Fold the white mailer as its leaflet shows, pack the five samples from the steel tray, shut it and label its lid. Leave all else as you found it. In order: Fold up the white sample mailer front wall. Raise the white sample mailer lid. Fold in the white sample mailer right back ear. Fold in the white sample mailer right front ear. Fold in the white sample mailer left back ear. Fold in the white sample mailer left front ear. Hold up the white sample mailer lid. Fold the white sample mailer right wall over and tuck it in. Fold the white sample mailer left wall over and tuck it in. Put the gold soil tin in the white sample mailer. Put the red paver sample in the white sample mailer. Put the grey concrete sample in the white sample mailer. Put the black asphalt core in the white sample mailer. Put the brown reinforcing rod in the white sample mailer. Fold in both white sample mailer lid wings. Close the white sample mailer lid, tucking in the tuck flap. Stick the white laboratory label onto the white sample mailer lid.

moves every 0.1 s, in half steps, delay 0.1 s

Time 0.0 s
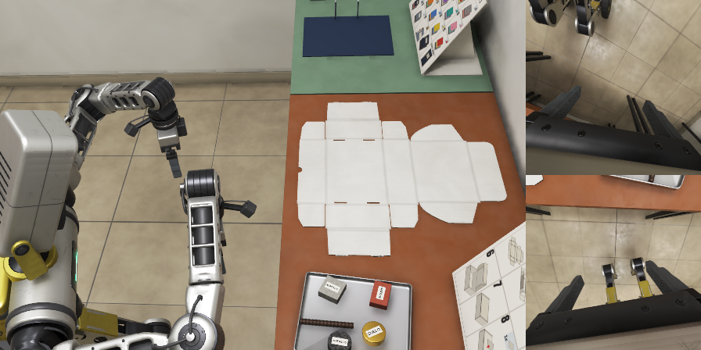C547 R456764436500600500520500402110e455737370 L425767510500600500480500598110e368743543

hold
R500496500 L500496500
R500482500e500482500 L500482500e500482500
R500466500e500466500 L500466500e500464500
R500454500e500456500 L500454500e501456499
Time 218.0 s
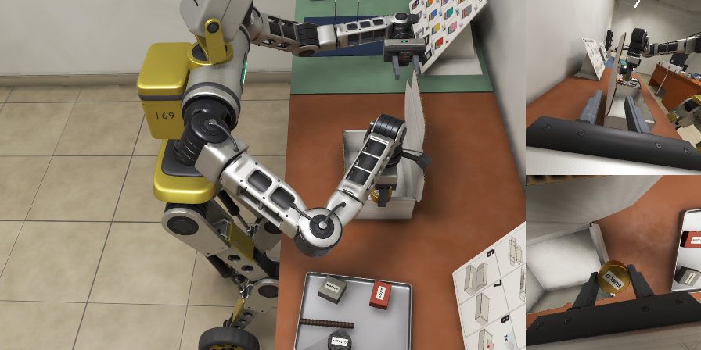C547 R554776485499600500493500400050e514734427 L580755566493509401400501507040e512751611

R524520575
R522534560
R521546547
R514558528
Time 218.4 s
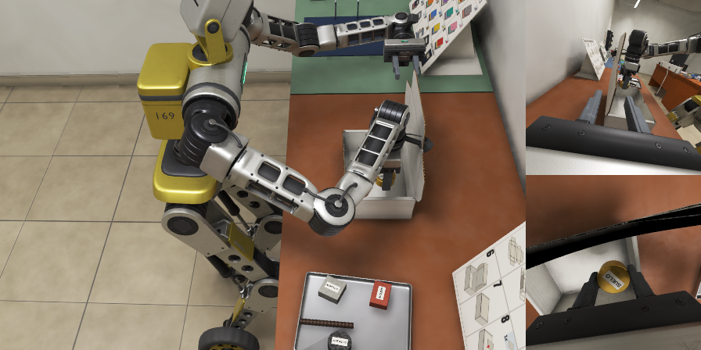C547 R559783499500600500494500400050e519736439 L580754566493509401400501507040e512751611

R506564514
R500562506
R499558501
R500548500
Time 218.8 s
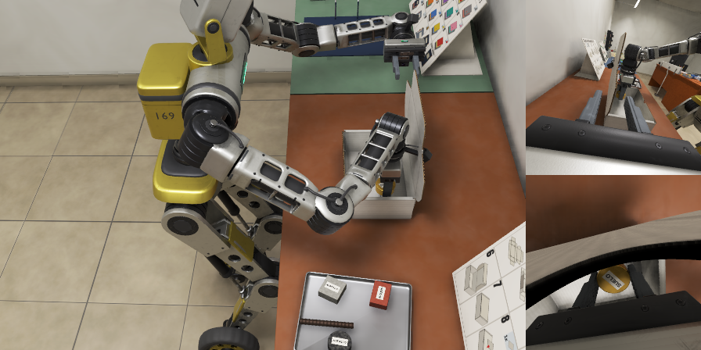C547 R559797501500600500494500400050e517741442 L580754566493509401400501507040e512751611

R500536500
R499524501
R499516499
hold
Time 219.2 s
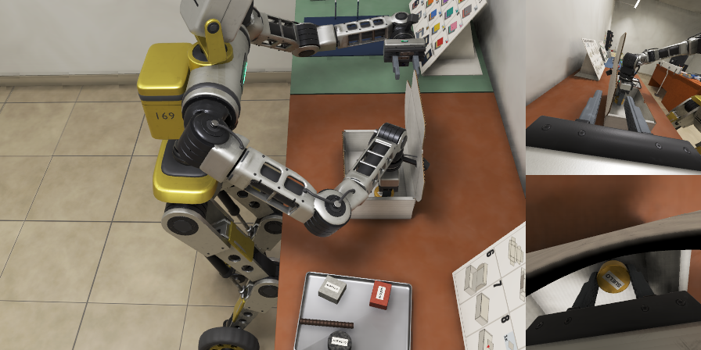C547 R559803501500600500494500400050e516743443 L580754566493509401400501507040e512751611

R500502500500500500515
R500500500500500500511
R500500500
hold
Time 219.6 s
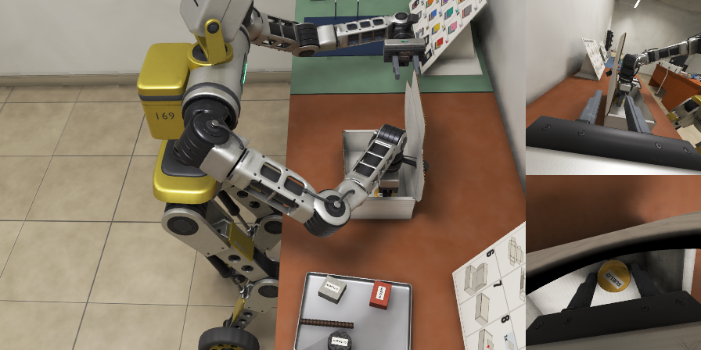C547 R559803501500600500494500400061e516744443 L580754566493509401400501507040e512751611

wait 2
R500480500
R500458500e504490499
R500444500
R494440497499502501500 L500500500
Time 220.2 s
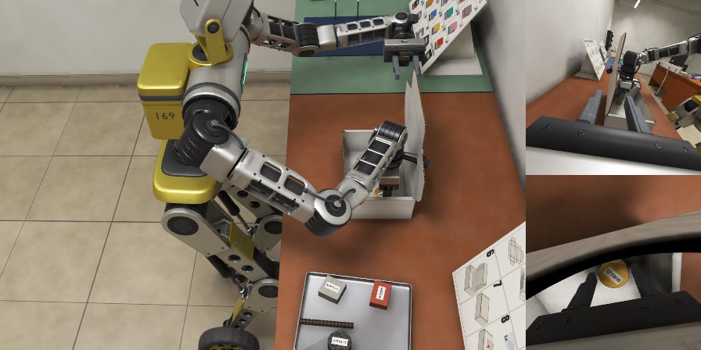C547 R559795501500600500494500400061e517741442 L580754566493509401400501507040e512751611

R490428493499504501500
R486420486500508500500
R482442473500520500500
R478472460500530500500
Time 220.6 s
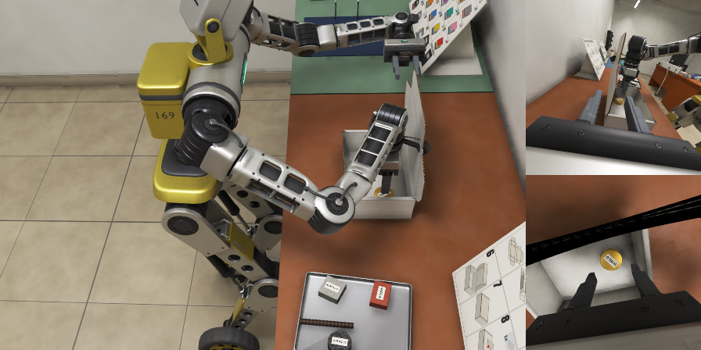C547 R556781497500600500486500401061e518736437 L580754566493509401400501507040e512751611

R478488455500534500500
R479490453500536503500e482488453
R478492455500538503500e480484455
R480492455500538500500
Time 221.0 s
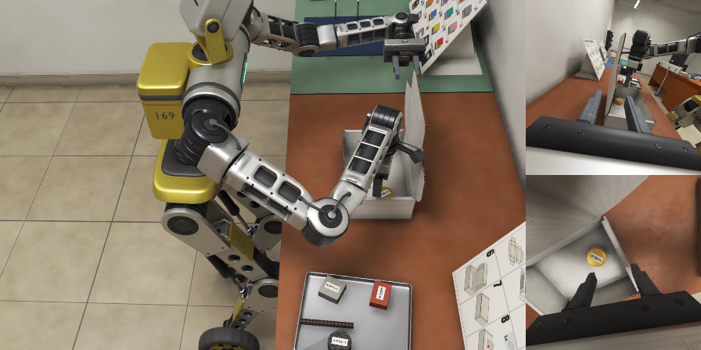C547 R552778488500600500463500407061e513734427 L580754566493509401400501507040e512751611

R486496452500536500500
R493500448499536501500
R496502448499536501500
R496502448500536500500
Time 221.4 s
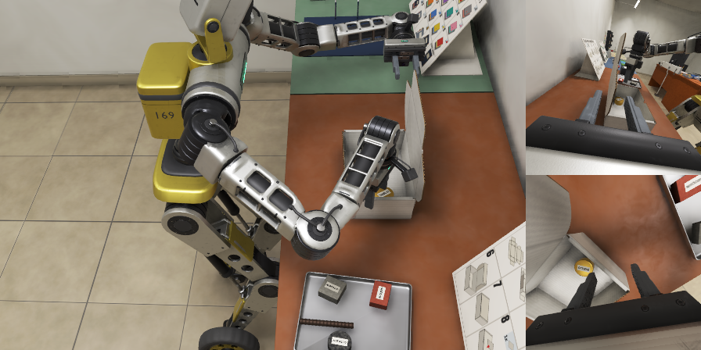C547 R550778478500600500439500421061e507734419 L580754566493509401400501507040e512751611

R495502446500536500500
R496502448500536500500
R497502446500536500500
R497502446500536500500
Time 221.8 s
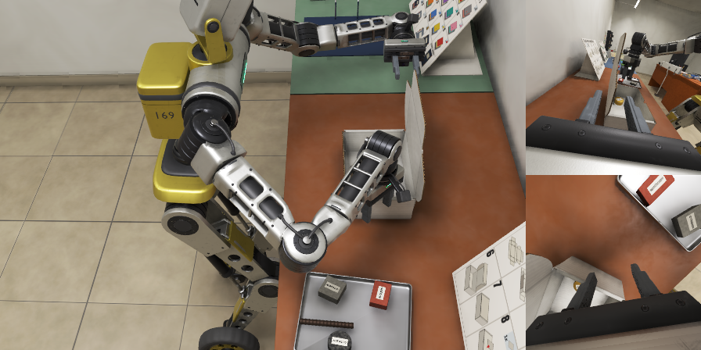C547 R549778466500600500420500441061e500733412 L580754566493509401400501507040e512751611

R496504448500538500500
R496504448500538500500
R497504446500536500500
R499504448499536501500
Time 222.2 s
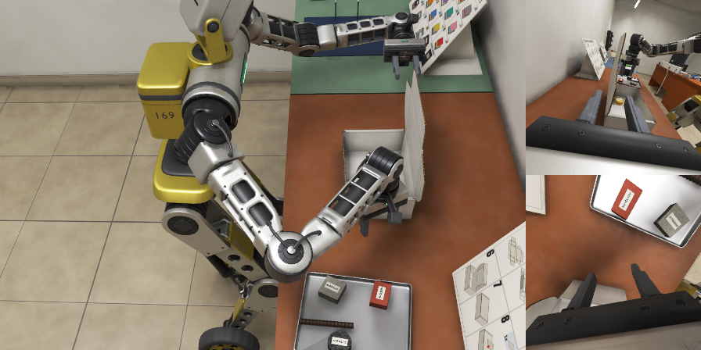C547 R548779455500600500406500466061e493732406 L580754566493509401400501507040e512751611

R500508446499536501500
R499514445500536500500
R500518443499536499500
R503516443499536499500
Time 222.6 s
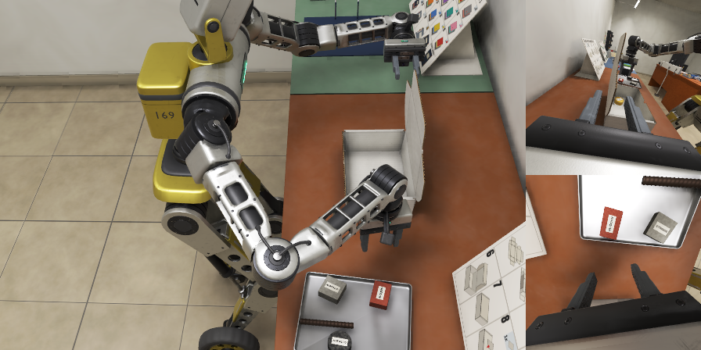C547 R547781443500600500400500492061e487730402 L580754566493509401400501507040e512751611

R502516445500536500500
R502518445500536500500
R500532449500532500500
R499544456500526500500
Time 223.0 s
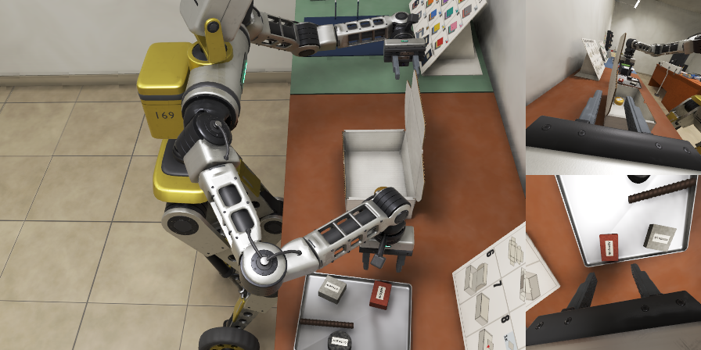C547 R548785431500600500402500520061e483729399 L580754566493509401400501507040e512751611

R497550472500518500500
R499550484
R499546496499502499500
R499540499
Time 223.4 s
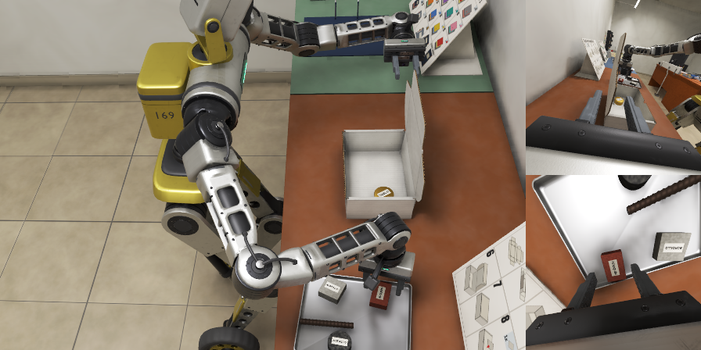C547 R548796425500600500405500530061e481732400 L580754566493509401400501507040e512751611

R500532500
R500526500500500500500
R500514500
R500504500
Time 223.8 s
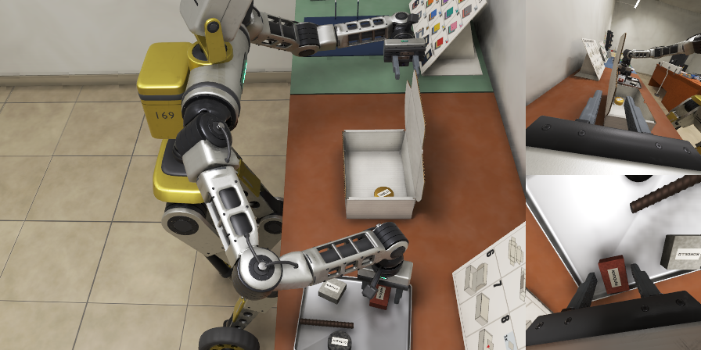C547 R547802425500600500405500530061e481734401 L580754566493509401400501507040e512751611

hold
R500500500500500500467
hold
hold
hold
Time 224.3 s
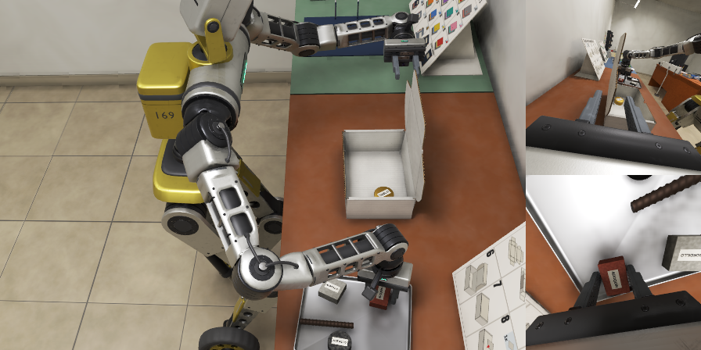C547 R547803425500600500405500530039e481734401 L580754566493509401400501507040e512751611

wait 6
R500488500
R501474501
R503454506500494500500
R501442513500488500500
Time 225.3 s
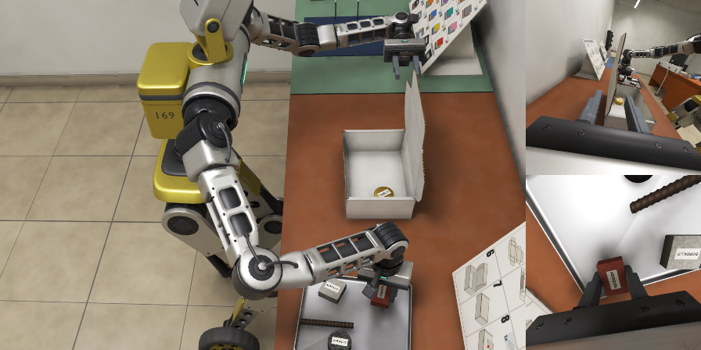C547 R548799425500600500405500530039e481732400 L580754566493509401400501507040e512751611

R501448524500478500500
R501460535500468500500
R503468542500464500500
R503468542501462501500
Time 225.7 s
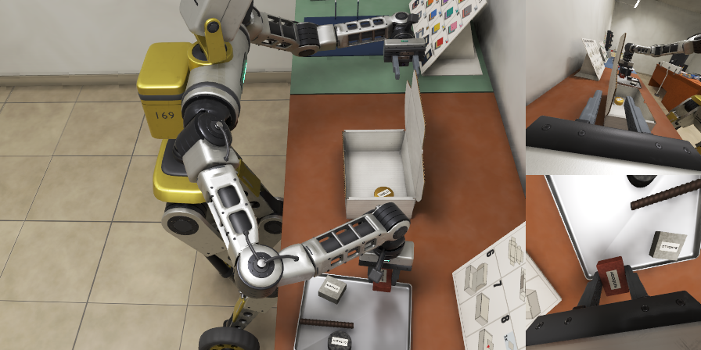C547 R548788431500600500401500511039e483730400 L580754566493509401400501507040e512751611

R503468540501462501500
R503468540500464500500
R503472540500464500500
R503478540500462500500
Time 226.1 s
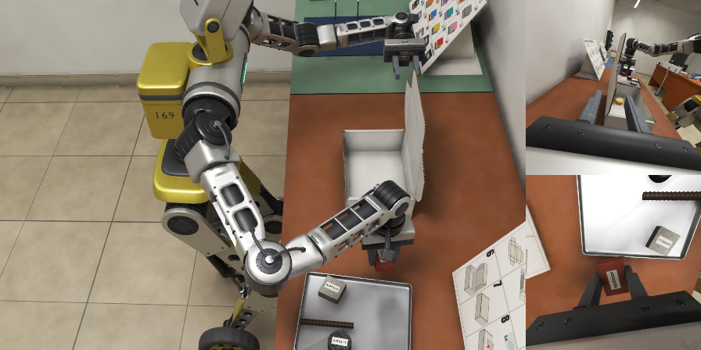C547 R548782440500600500401500483039e488730402 L580754566493509401400501507040e512751611

R503486537500462500500
R503492534500464500500
R501494535501464501500
R503494534500464500500
